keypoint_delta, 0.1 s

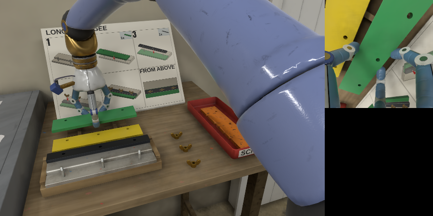R -204 334 604, -1 100 4, -31 -4 95, 50, tips 0 -44 147, 22 18 145, -21 17 144. Base. Camera 381, -1 46 89, 100 2 0

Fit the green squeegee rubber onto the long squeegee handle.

R506476479496500514506501485t500528492i492480493m507481494 B500500500
